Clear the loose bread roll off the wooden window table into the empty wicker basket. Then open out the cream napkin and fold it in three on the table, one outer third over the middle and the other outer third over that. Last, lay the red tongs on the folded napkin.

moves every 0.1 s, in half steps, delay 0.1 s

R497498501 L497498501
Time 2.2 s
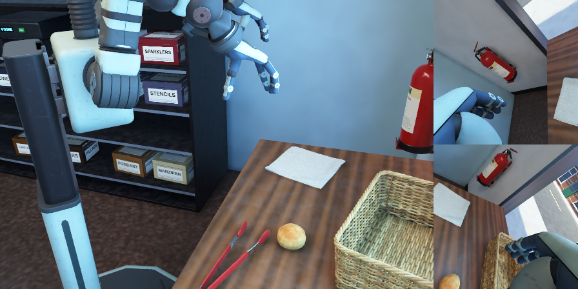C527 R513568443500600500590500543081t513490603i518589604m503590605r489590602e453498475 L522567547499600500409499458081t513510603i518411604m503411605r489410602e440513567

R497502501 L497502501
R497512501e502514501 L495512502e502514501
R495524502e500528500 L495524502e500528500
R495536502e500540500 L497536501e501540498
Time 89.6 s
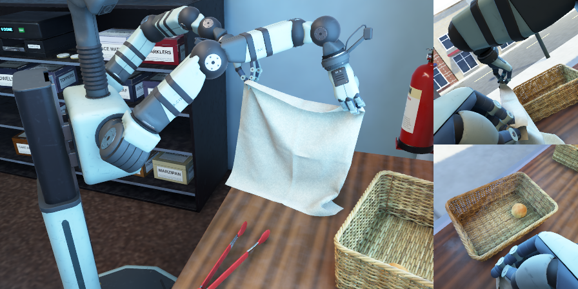C527 R585592481554576536490549413000t510552597i518541603m502551607r489541602e491561481 L518586510514588455411531534000t513463603i518453605m504455604r490458602e441563591

L497498501
hold
L497500501
hold
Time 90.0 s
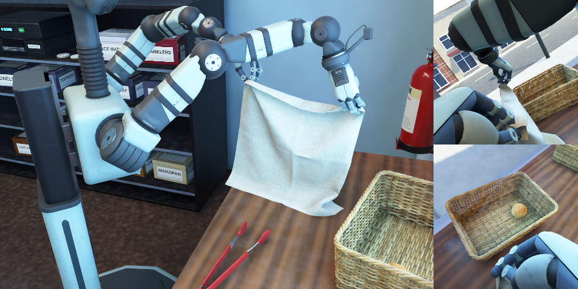C527 R585592481554576536490549413000t510552597i518541603m502551607r489541602e491561481 L518586510514588454411531534000t513463603i518453605m504455604r490458602e441563591

hold
L497498501
hold
L497498501
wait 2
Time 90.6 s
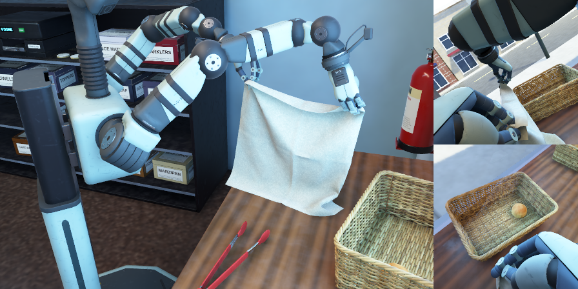C527 R585592481554576536490549413000t510552597i518541603m502551607r489541602e491561481 L518586510514588454411531534000t513463603i518453605m504455604r490458602e441563591

hold
R492488490506510501500 L495482491496506500500
R486476478514522502500 L492468483490512502500
R483472470517526501500 L490462478488514501500
R483472470517524501500 L493462477488514501500
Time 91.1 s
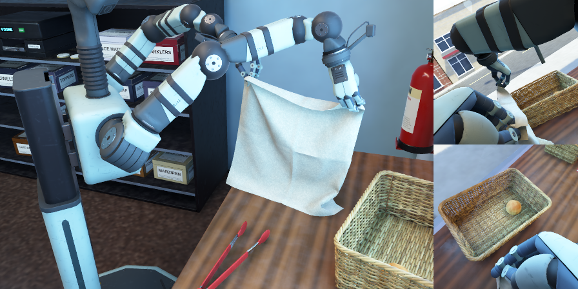C527 R583589478557574535481554418000t510551597i518541603m502551608r489541602e492562481 L517582508510586450413532537000t513463603i518453605m504455604r490458602e442563590

R484472473517524501500 L492462479488512503500
R484476473516524498500 L492464479488512503500
R483478470514524498500 L490468478490514502500
R481478469515522496500 L489470475490514502500
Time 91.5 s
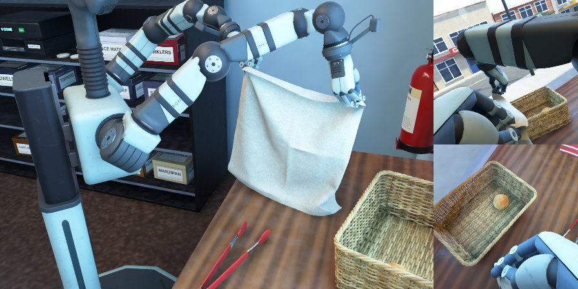C527 R581583472564570533467564430000t510551598i518541603m502551608r489541602e492561477 L516574502503581442416534543000t513463603i518453605m504455604r490458602e443563588

R480482467515522496500 L488474473488512501500
R478486466515522496500 L489478471488510503500
R479488464513520495500 L489482471488510503500
R480488462513520495500 L485484469488510501500
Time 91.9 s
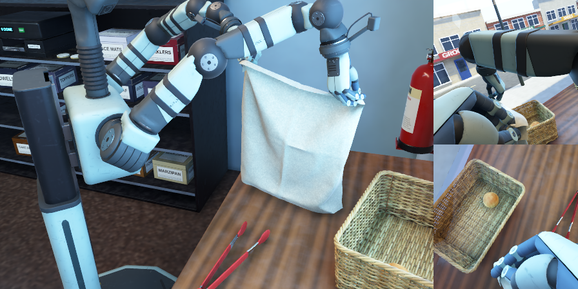C527 R577579463572563529458573446000t510551598i518541603m502551608r489541602e490557471 L514568495495575435420536548000t513463603i518453605m504455604r490458602e447564584

R479488464514520493500 L485486469490510502500
R480490467511520494500 L487488470489510504500
R486494478506512496500 L490490482
hold
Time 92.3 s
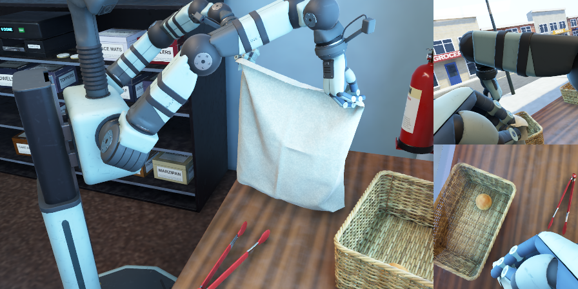C527 R575577456578558524455578458000t510551598i518540603m502551608r489541602e487555467 L512566489489571430422538550000t513463603i518453605m504455604r490458602e449566582

hold
L497500503
hold
hold
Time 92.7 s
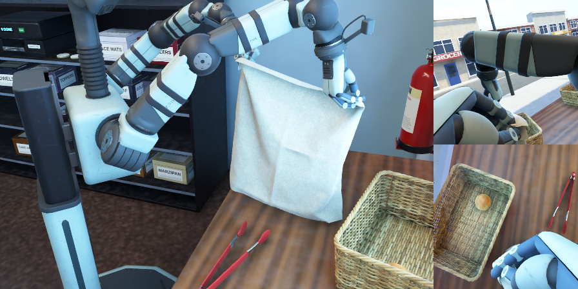C527 R575577456578558524455579458000t510551598i518540603m502551608r489541602e487554466 L512566489489571430422538550000t513463603i518453605m504455604r490458602e449566582

hold
hold
hold
hold
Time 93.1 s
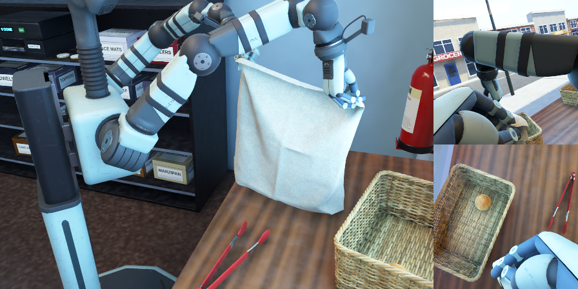C527 R575577456578558524455579458000t510551598i518540603m502551608r489541602e487554466 L512566489489571430422538550000t513463603i518453605m504455604r490458602e449566582

hold
hold
hold
hold
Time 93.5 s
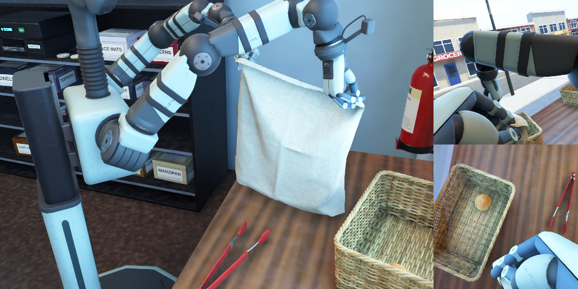C527 R575577456578558524455579458000t510551598i518540603m502551608r489541602e487554466 L512566489489571430422538550000t513463603i518453605m504455604r490458602e449566582

hold
hold
hold
hold
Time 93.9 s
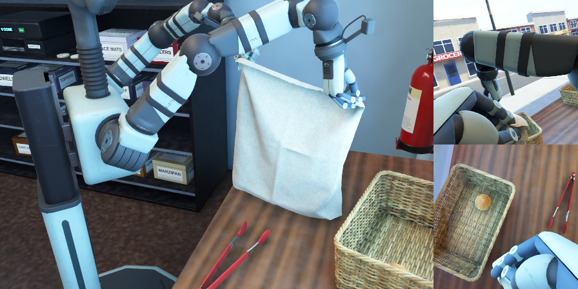C527 R575577456578558524455579458000t510551598i518540603m502551608r489541602e487554466 L512566489489571430422538550000t513463603i518453605m504455604r490458602e449566582

hold
hold
hold
hold
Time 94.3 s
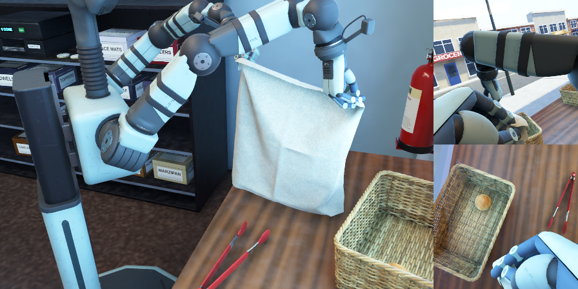C527 R575577456578558524455579458000t510551598i518540603m502551608r489541602e487554466 L512566489489571430422538550000t513463603i518453605m504455604r490458602e449566582

hold
hold
hold
hold
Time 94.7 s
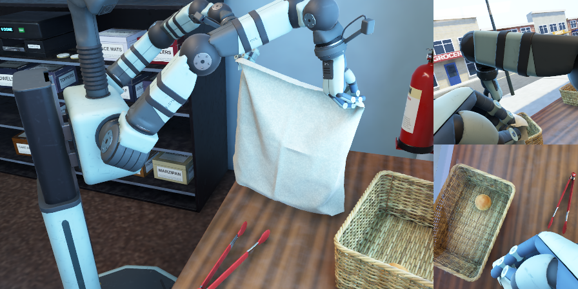C527 R575577456578558524455579458000t510551598i518540603m502551608r489541602e487554466 L512566489489571430422538550000t513463603i518453605m504455604r490458602e449566582

hold
hold
hold
hold
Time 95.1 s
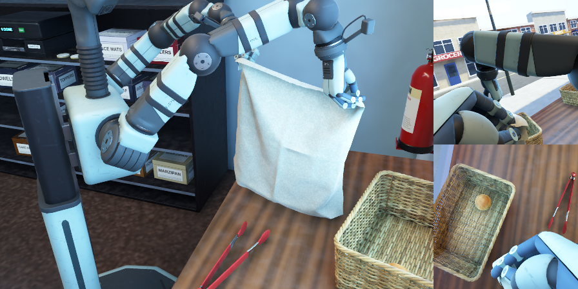C527 R575577456578558524455579458000t510551598i518540603m502551608r489541602e487554466 L512566489489571430422538550000t513463603i518453605m504455604r490458602e449566582

hold
hold
hold
hold
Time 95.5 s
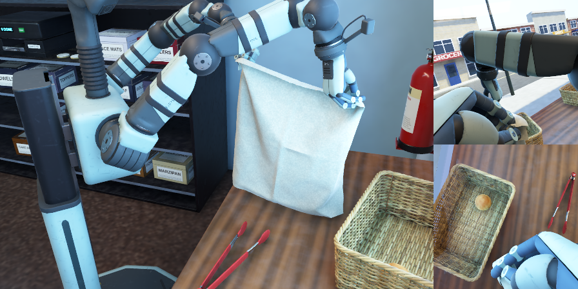C527 R575577456578558524455579458000t510551598i518540603m502551608r489541602e487554466 L512566489489571430422538550000t513463603i518453605m504455604r490458602e449566582

hold
hold
hold
R505496522494492499500 L502498521505492498500
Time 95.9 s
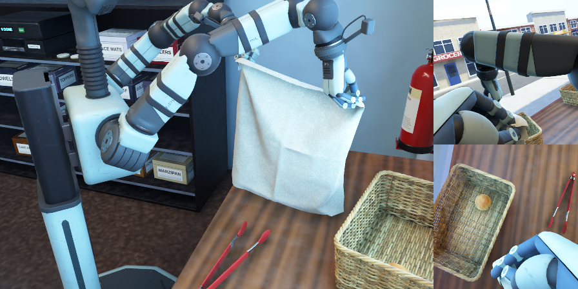C527 R575577456578558524455579458000t510551598i518540603m502551608r489541602e487554466 L512566489489571430422538550000t513463603i518453605m504455604r490458602e449566582

R515494544489484500500 L508500541511486494500
R516494556485480500500 L510500551511484494500
R516492556485480500500 L510500551513484495500e483488512
R517492554486480498500 L512500547513482495500e485488509
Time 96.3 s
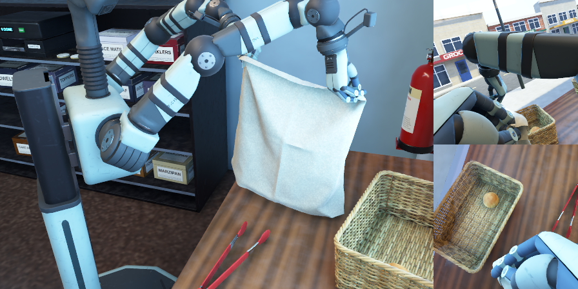C527 R579576467574561529461573444000t510551598i518540603m502551608r489541602e490557473 L515566499500577436418536544000t513463603i518453605m504455604r490458602e445563585

R518494552486480496500 L511500544513482495500
R516494551486480496500 L511500544515484496500
R516494551485480493500 L509500548515484496500
R517496554487482490500 L511500549513482495500
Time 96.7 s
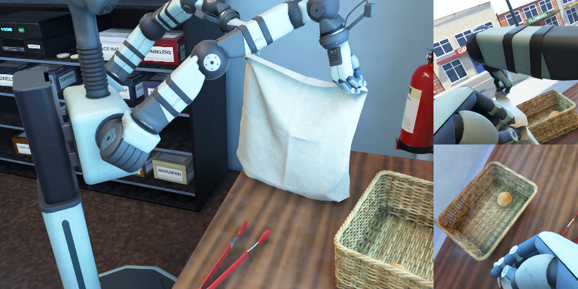C527 R583576478571562533473568432000t510551598i518540603m502551608r489541602e492561479 L518567509510583445414535538000t513463603i518453605m504455604r490458602e440559587

R518496557490484489500 L513502550513482495500
R517496554491486487500 L512504547513484495500
R517500554491486485500 L513504548513484495500
R517500554495488482500 L514504550513482495500
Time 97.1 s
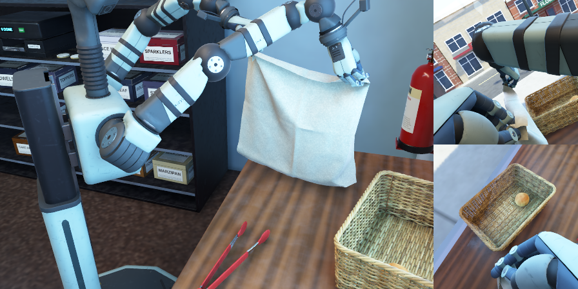C527 R588575490573558537487564424000t510551598i518540603m502551608r489541602e493564485 L522568520519588456411534530000t513463603i518453605m504455604r490458602e436556588

R517500554497490481500 L514502550512482497500
R517500554497490481500 L513504548514482498500
R519502555498490479500 L515506549514482498500
R517504554498490479500 L515506549512484497500
